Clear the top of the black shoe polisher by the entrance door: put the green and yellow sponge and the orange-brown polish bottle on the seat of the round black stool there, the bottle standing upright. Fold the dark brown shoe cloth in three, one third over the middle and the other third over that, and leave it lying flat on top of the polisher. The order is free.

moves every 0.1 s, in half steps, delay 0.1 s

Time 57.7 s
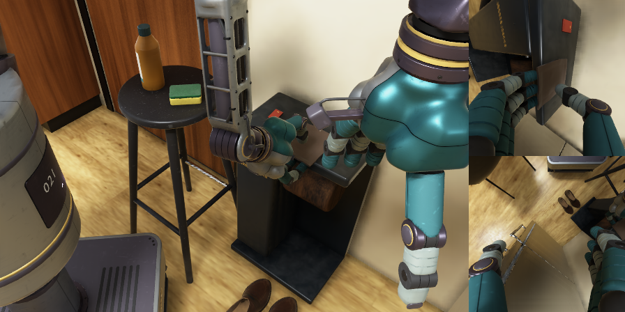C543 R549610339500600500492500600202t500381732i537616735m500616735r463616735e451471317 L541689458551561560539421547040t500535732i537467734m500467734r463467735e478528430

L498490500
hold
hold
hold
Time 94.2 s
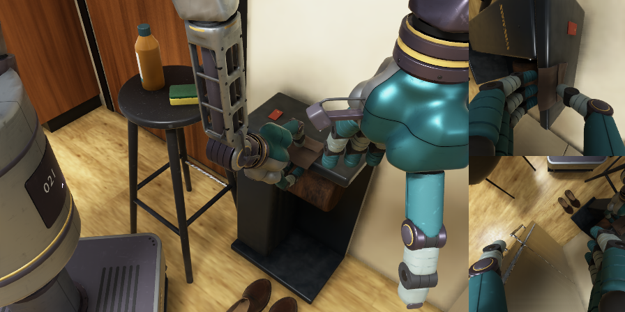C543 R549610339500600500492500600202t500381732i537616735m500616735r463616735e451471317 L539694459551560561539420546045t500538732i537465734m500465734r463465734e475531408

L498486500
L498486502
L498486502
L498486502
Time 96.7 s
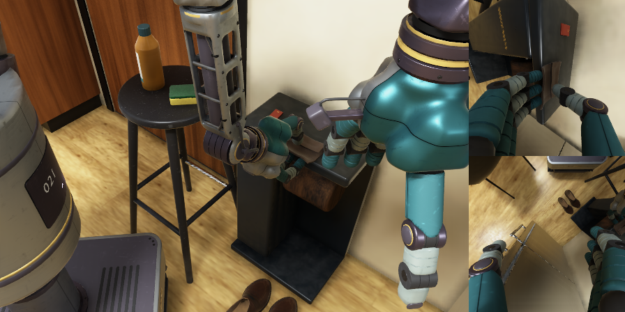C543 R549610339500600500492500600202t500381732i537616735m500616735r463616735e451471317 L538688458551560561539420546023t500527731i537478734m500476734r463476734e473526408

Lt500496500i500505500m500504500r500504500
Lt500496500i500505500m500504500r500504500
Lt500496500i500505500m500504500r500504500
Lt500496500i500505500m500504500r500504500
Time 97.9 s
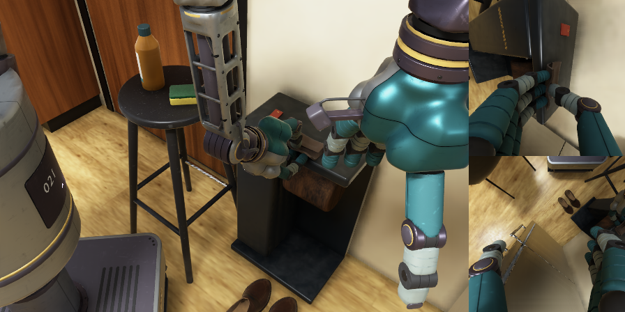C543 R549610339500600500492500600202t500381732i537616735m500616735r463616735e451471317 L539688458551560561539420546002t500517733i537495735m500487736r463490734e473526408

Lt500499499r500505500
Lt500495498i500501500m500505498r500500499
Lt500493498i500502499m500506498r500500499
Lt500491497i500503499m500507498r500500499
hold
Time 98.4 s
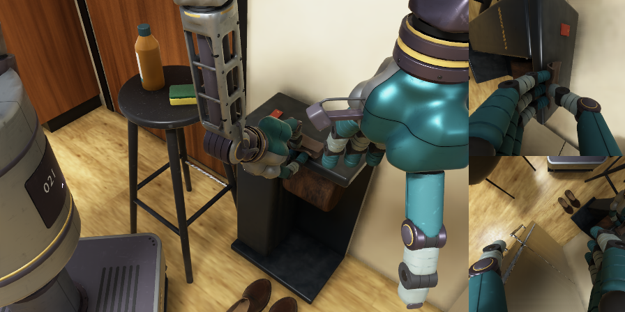C543 R549610339500600500492500600202t500381732i537616735m500616735r463616735e451471317 L539688458551560561539420546002t500516732i537497734m500486736r463493733e473526408

Li500502499
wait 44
L498494502498500500500
L500494502496500502500
L500492504493500507500
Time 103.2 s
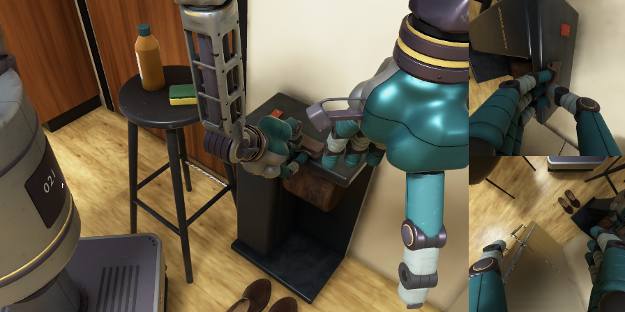C543 R549610339500600500492500600202t500381732i537616735m500616735r463616735e451471317 L538688458551561561539420546002t500515732i537498733m500486736r463493733e473525408

L502490504489500509500
L503488506485500512500
L501488508483500512500
L503486508483500512500
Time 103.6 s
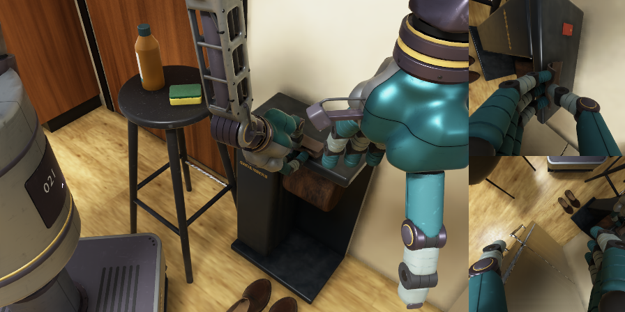C543 R549610339500600500492500600202t500381732i537616735m500616735r463616735e451471317 L539687459547568556544427552002t500515732i537498733m500485736r463493733e473519414

L503486508484500514500
L503488508484500514500
L503490508484500514500
L503490508483500512500
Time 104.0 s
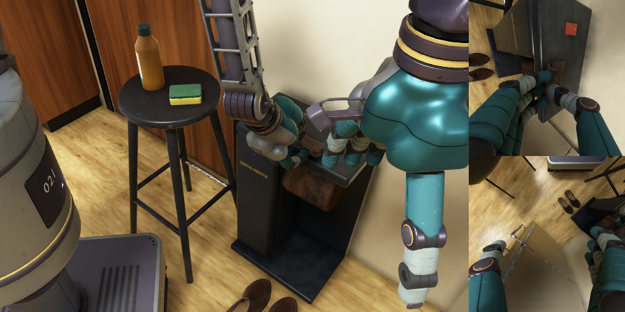C543 R549610339500600500492500600202t500381732i537616735m500616735r463616735e451471317 L540685459540578548551438560002t500515732i537498733m500485736r463493733e472511424

L505486507483500512500
L503488508482498514500
L505488509482500514500
L505490509483500512500
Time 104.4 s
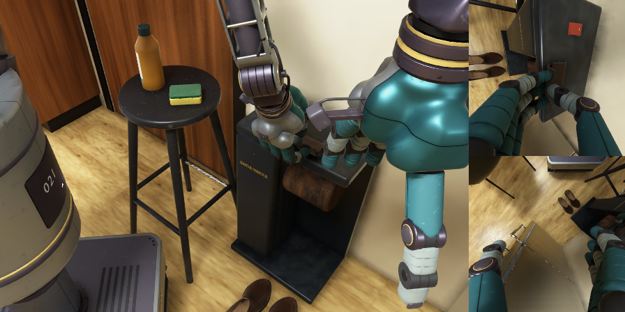C543 R549610339500600500492500600202t500381732i537616735m500616735r463616735e451471317 L541684461530588537557452567001t500515732i537498733m500485736r463493733e470504437

L505492509483500512500
L505492511483500512500
L505492511481500512500
L506492513481500512500
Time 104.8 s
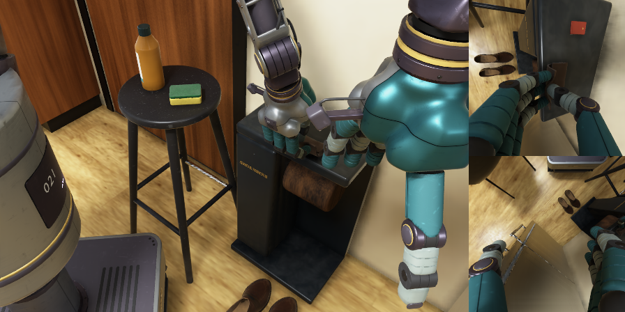C543 R549610339500600500492500600202t500381732i537616735m500616735r463616735e451471317 L542683462522594527560465571001t500514732i537498733m500485737r463493733e469504454

L505492511482500514500
L507492511484500514500
L507492511481500512500
L508494513481500512500
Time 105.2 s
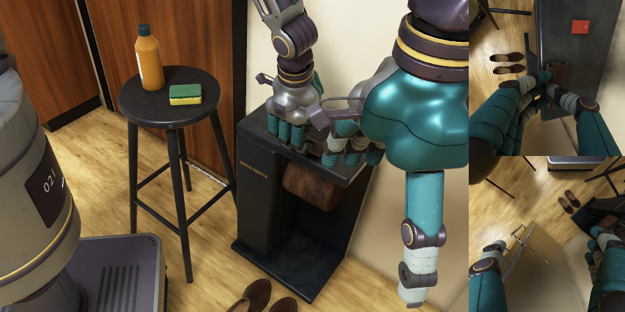C543 R549610339500600500492500600202t500381732i537616735m500616735r463616735e451471317 L543681464513598517563479575001t500514732i537498733m500485737r463493733e467508473

L506494515481500512500
L508496513481500512500
L508496513481500512500
L510498515481500512500
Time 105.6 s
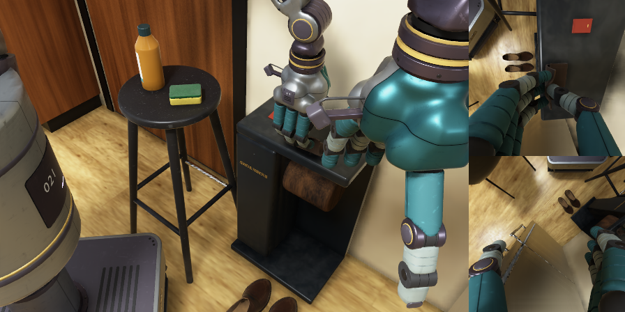C543 R549610339500600500492500600202t500381732i537616735m500616735r463616735e451471317 L545681466503600505565494576001t500514732i537498733m500484737r463493733e465516487

L510500517483498512500
L510502517483498512500
L512502517483500512500
L514506518487500510500
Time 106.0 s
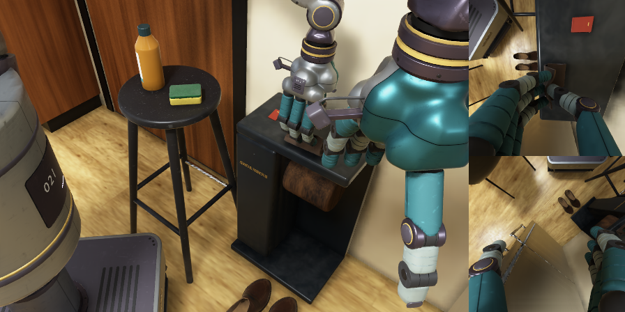C543 R549610339500600500492500600202t500381732i537616735m500616735r463616735e451471317 L547681469495600494564508576001t500514732i537498733m500484737r463493733e465525494

L514510518493500505500
L512512517496500502500
L508508513
L503504508500498500500
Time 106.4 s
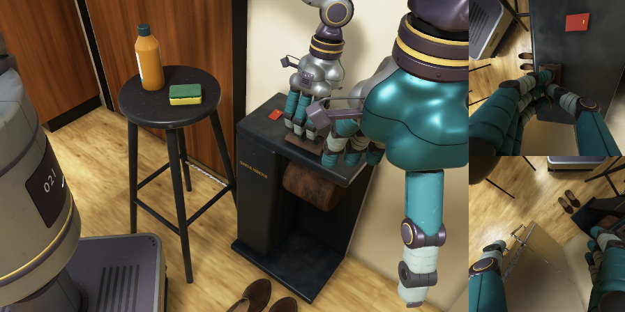C543 R549610339500600500492500600202t500381732i537616735m500616735r463616735e451471317 L551683472490599489564515575001t500514732i537498733m500484737r463493733e466535497

hold
hold
L498496500502500498500
hold
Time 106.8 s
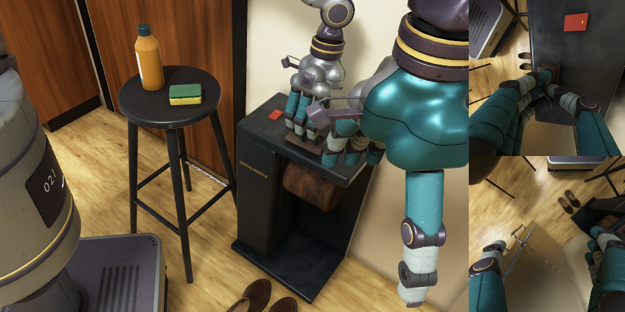C543 R549610339500600500492500600202t500381732i537616735m500616735r463616735e451471317 L551684473490599489563515576001t500514732i537498733m500484737r463493733e466537497

hold
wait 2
L498496498
L500496496
hold
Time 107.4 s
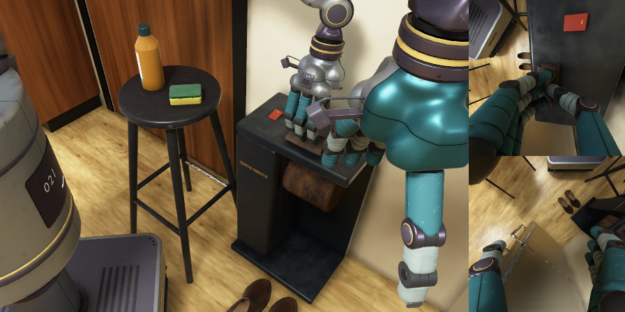C543 R549610339500600500492500600202t500381732i537616735m500616735r463616735e451471317 L551684473490599489564515576001t500514732i537498733m500484737r463493733e466536497

hold
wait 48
Lt500502499i500498500m500501499r500497500
hold
Lt500503499r500497501
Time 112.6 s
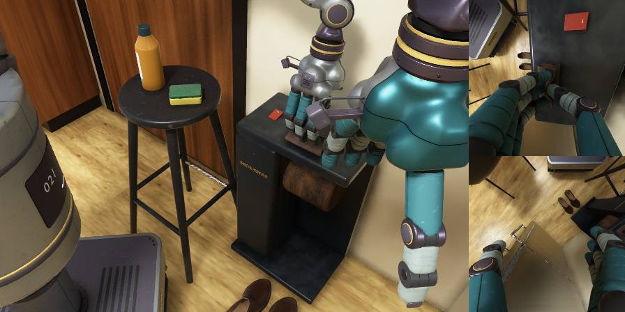C543 R549610339500600500492500600202t500381732i537616735m500616735r463616735e451471317 L551684473490599489564515576002t500515731i537498733m500484737r463492733e466536496

Lt500503499i500498500m500502499r500496501
Li500498500m500502499
Lt500503500i500498500
Lt500503500i500498500m500502499
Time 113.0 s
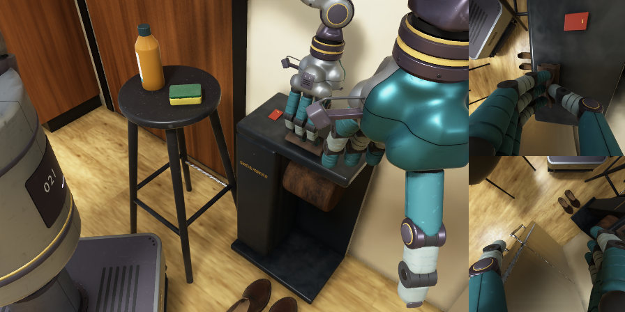C543 R549610339500600500492500600202t500381732i537616735m500616735r463616735e451471317 L551684473490599489564515576005t500519730i537495733m500486736r463488734e466536496

Lt500503499i500497500
Lt500503499
Lt500504499i500497500
Lt500505500i500496501
Lt500505501i500496501
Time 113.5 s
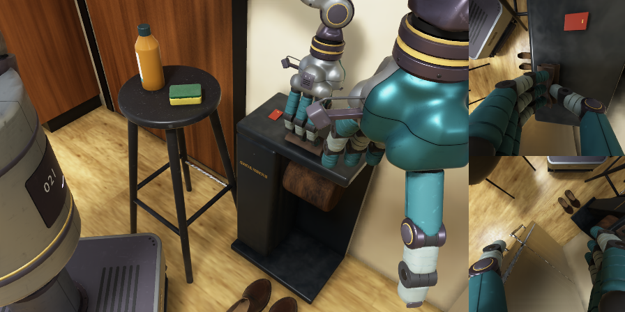C543 R549610339500600500492500600202t500381732i537616735m500616735r463616735e451471317 L551684473490599489564515576007t500522729i537492733m500487735r463488734e466536496

Lt500506501i500496501
Lt500513502
Lt500513502
Lt500513501
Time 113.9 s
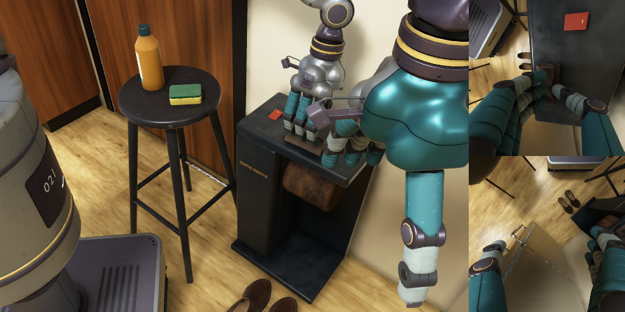C543 R549610339500600500492500600202t500381732i537616735m500616735r463616735e451471317 L551684473490599489564515576014t500529730i537488734m500487735r463488734e466536496

Lt500512500
Lt500512500
hold
hold
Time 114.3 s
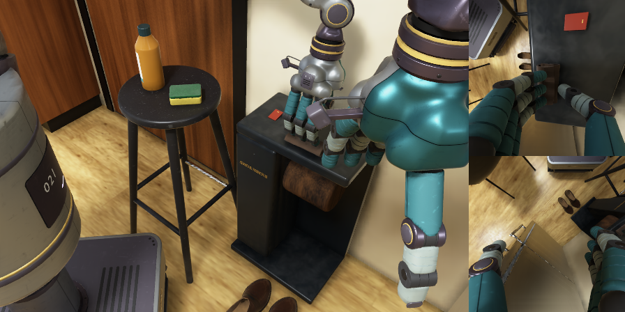C543 R549610339500600500492500600202t500381732i537616735m500616735r463616735e451471317 L551684473490599489564515576031t500546731i537487734m500487735r463488734e466536496

hold
hold
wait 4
L498498498502500498500
hold
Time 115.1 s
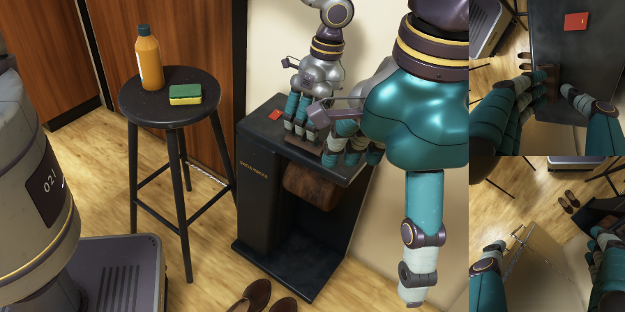C543 R549610339500600500492500600202t500381732i537616735m500616735r463616735e451471317 L551684473491599489564514576034t500549732i537487734m500487735r463488734e466536496

L498496498504500498500
L498496498504500498500
L498498496504500498500
L498498498504500498500
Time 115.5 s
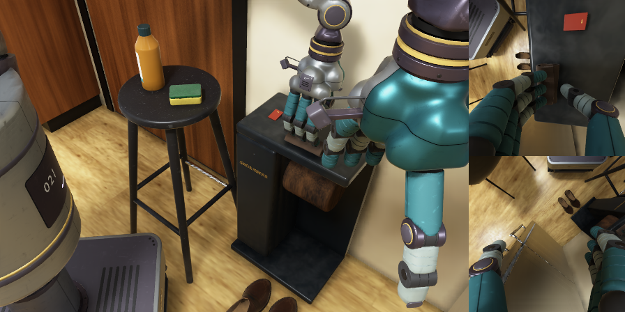C543 R549610339500600500492500600202t500381732i537616735m500616735r463616735e451471317 L551684472493599492564511576034t500549732i537487734m500487735r463488734e466534496

L498496498
L496496498502500498500
L496498500504500496500
L496498500
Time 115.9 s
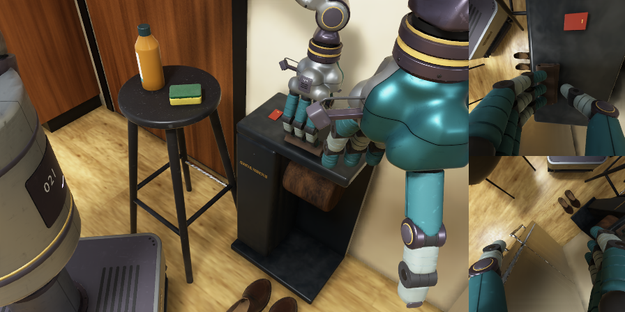C543 R549610339500600500492500600202t500381732i537616735m500616735r463616735e451471317 L551684472494600493564509576034t500549732i537487734m500487735r463488734e466533495

L498496498504500498500
L498496498
L500498500504500498500
L498500504
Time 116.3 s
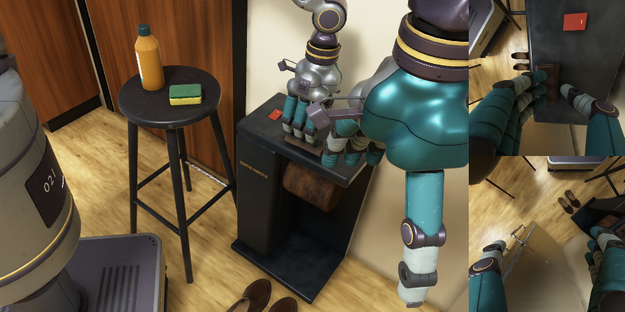C543 R549610339500600500492500600202t500381732i537616735m500616735r463616735e451471317 L551685473496600496564506577034t500549732i537487734m500487735r463488734e466530494

L500502502502500498500
L500504504502500498500
L502504504
L502504504
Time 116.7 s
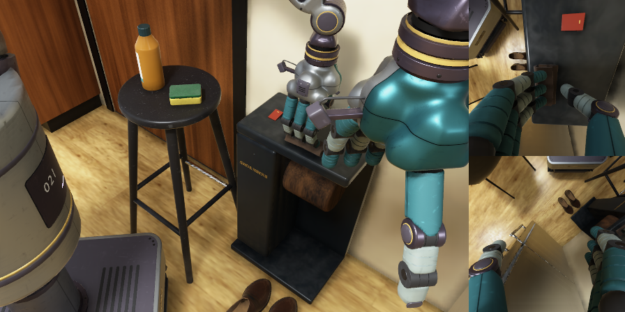C543 R549610339500600500492500600202t500381732i537616735m500616735r463616735e451471317 L551686473497600497564504577034t500549732i537487734m500487735r463488734e466531494

L500504502
L500506500
L500504500502500498500
hold
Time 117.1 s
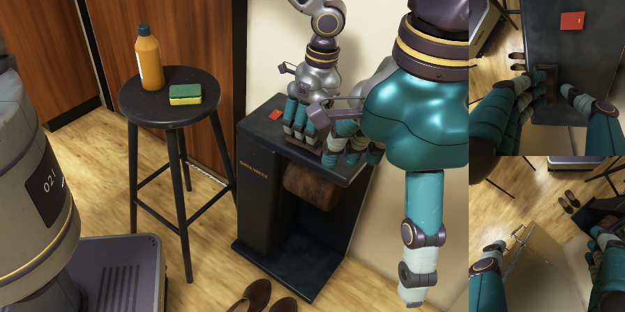C543 R549610339500600500492500600202t500381732i537616735m500616735r463616735e451471317 L552687474497600497564504577034t500549732i537488734m500487735r463488734e466532494

L498496500500500500500
hold
hold
hold
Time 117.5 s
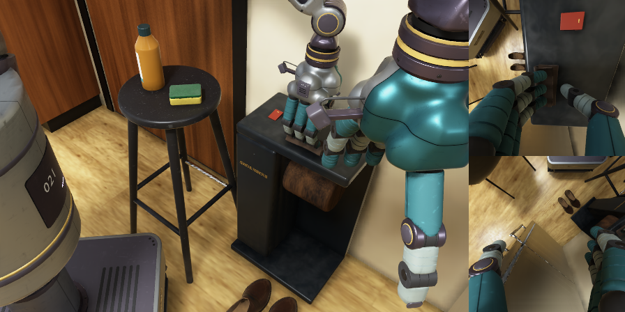C543 R549610339500600500492500600202t500381732i537616735m500616735r463616735e451471317 L552687474497600497564504577034t500549732i537488734m500487735r463488734e466532494

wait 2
L498496500502500498500
L498492500
L498488500
L498484500
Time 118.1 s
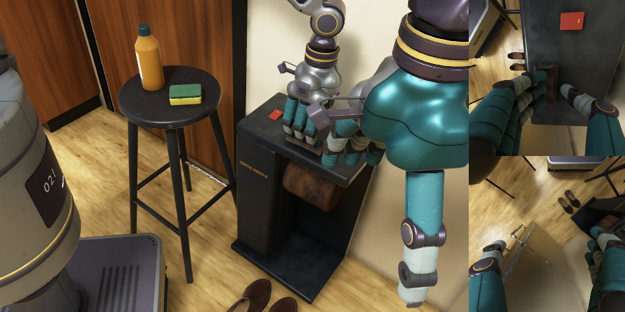C543 R549610339500600500492500600202t500381732i537616735m500616735r463616735e451471317 L552686474498600498564503577034t500549732i537488734m500487735r463488734e466530494

L498476500
L498468498
L498458498
L498452498
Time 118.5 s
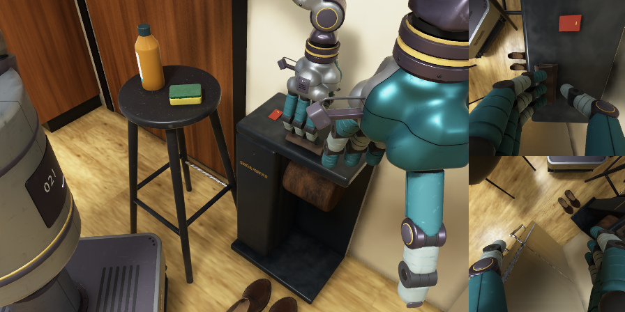C543 R549610339500600500492500600202t500381732i537616735m500616735r463616735e451471317 L552682474498600498564503577034t500549732i537488734m500487735r463488734e465526494

L498448498
L498450500
L498458500
L498470500
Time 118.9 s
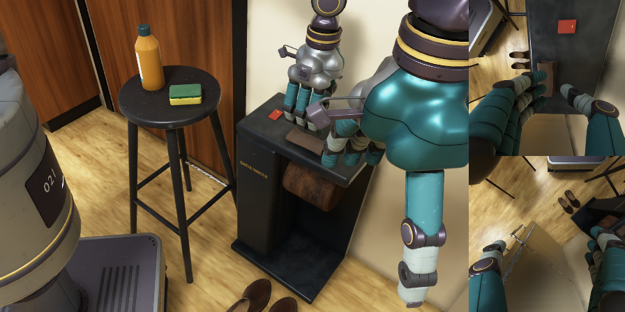C543 R549610339500600500492500600202t500381732i537616735m500616735r463616735e451471317 L552672473499600498564502577034t500549732i537488734m500487735r463488734e462519494

L498484500
hold
hold
hold
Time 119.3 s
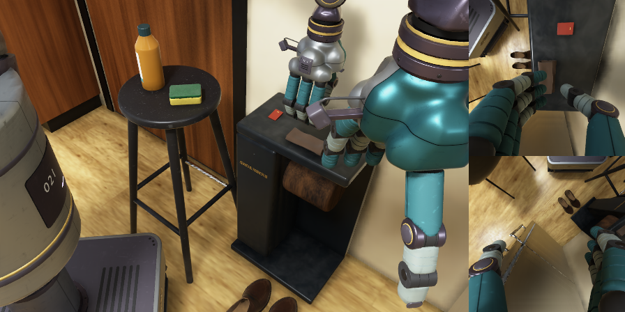C543 R549610339500600500492500600202t500381732i537616735m500616735r463616735e451471317 L552669474498600498564503577034t500549732i537488734m500487735r463488734e462519494

L496484496t500486500i500482500m500483499r500482500
L493472493t500492500r500476500
L491456489t500499500i500474500m500475500r500481500
L487444489t500511500i500478500m500478500r500478500
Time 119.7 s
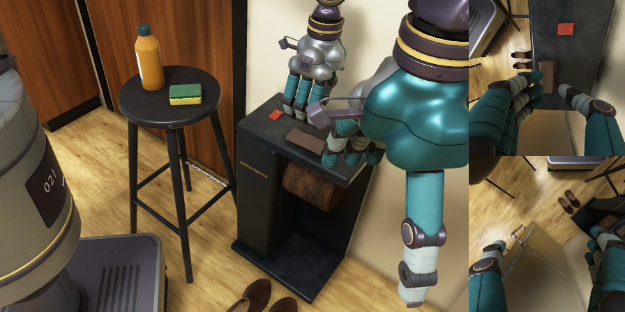C543 R549610339500600500492500600202t500381732i537616735m500616735r463616735e451471317 L551667473498600498564503577037t500541732i537475734m500476734r463475734e461517494

L486430486t500516500i500477500m500477500r500477500
L484424482t500519500i500478500m500477500r500475500
L479424478t500519500i500479500m500478500r500478500
L473426479t500519500i500480500m500480500r500481500
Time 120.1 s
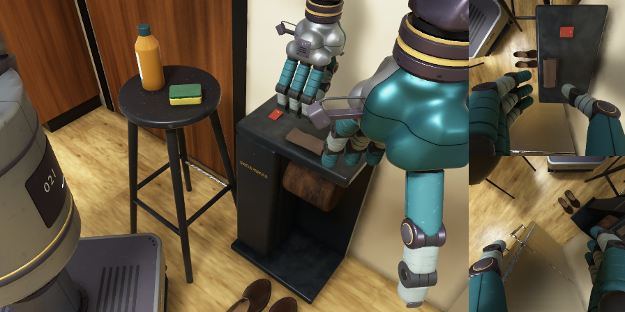C543 R549610339500600500492500600202t500381732i537616735m500616735r463616735e451471317 L548655470499600498564502577079t500555732i537448734m500449734r463448734e457507494

L467430476500498502500t500519500i500481500m500481500r500482500
L461434474500494502500t500519500i500481500m500482500r500482500
L454440469500490502500t500520500i500482500m500482500r500482500
L452442467500490502500t500519500i500482500m500482500r500482500
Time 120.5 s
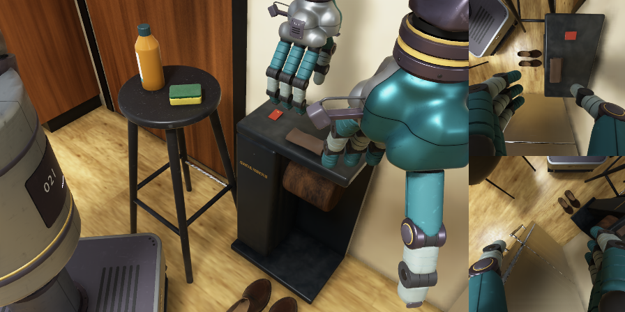C543 R549610339499600500492500600202t500381732i537616735m500616735r463616735e451471317 L541639465500600499562501579131t500580732i537421735m500421735r463421735e448491493

L450444466500492504500t500519500i500482500m500482500r500482500
L450444468500492504500t500518500i500484500m500484500r500482500
L450444468500490502500t500520499i500487500m500487500r500482499
L450444468500490502500t500519500i500489501m500488501r500484500
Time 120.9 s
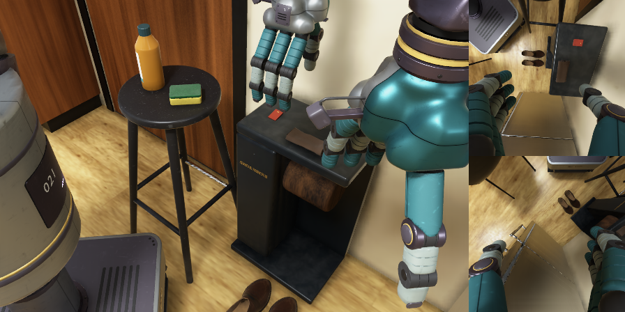C543 R549610339499600500492500600202t500381732i537616735m500616735r463616735e452471317 L532630459500600499557500582171t500600732i537401735m500401735r463401735e442482491

L452450471500492504500t500509501i500492501m500492501r500488500
L459456475500494504500i500491500m500491500
L469468479500496504500t500504499i500493499m500494499
L478476486500496502500t500504499
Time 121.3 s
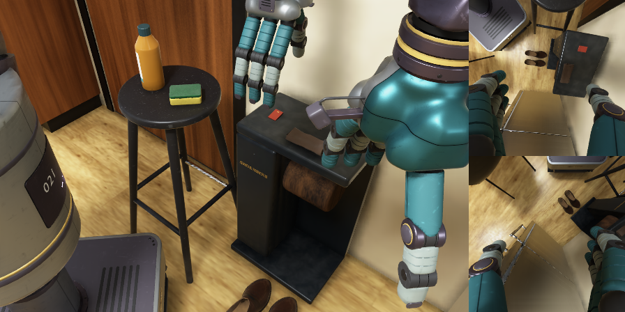C543 R549610339499600500492500600202t500381732i537616735m500616735r463616735e452471317 L522619452501600500551499586201t500615733i537386735m500386735r463383735e433471487

L489486493
L496494496498500502500m500499500
hold
hold
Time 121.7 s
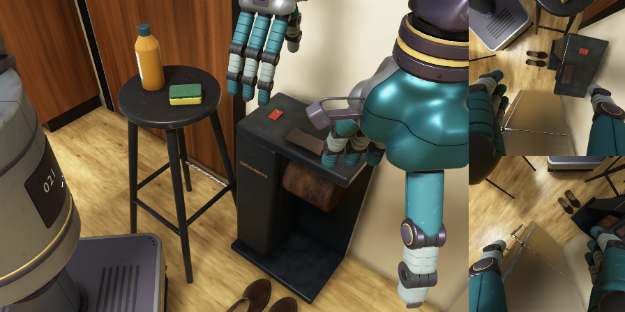C543 R549610339500600500492500600202t500381732i537616735m500616735r463616735e452471317 L520617451501600500550499587202t500619732i537383735m500384735r463383735e432470487

hold
hold
hold
hold
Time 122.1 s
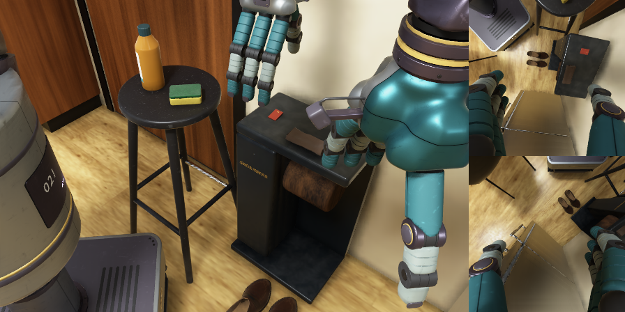C543 R549610339500600500492500600202t500381732i537616735m500616735r463616735e451471317 L520617451500600500550500586202t500620732i537383735m500383735r463383735e432471487

hold
hold
hold
hold
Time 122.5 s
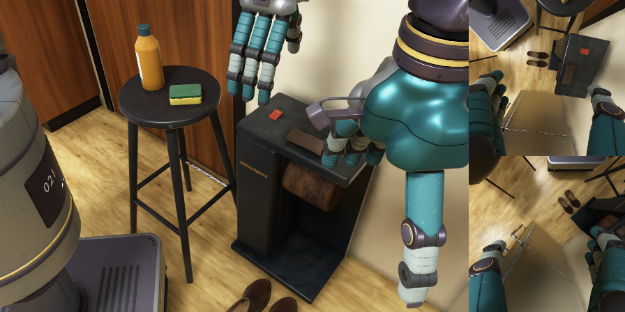C543 R549610339500600500492500600202t500381732i537616735m500616735r463616735e451471317 L520617451500600500550500586202t500620732i537383735m500383735r463383735e432471487

hold
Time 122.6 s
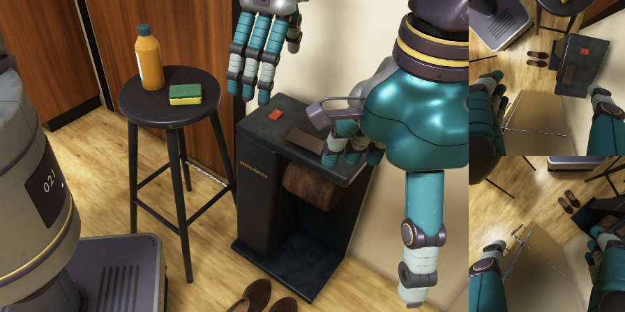C543 R549610339500600500492500600202t500381732i537616735m500616735r463616735e451471317 L520617451500600500550500586202t500620732i537383735m500383735r463383735e432471487

hold
hold
hold
hold
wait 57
done
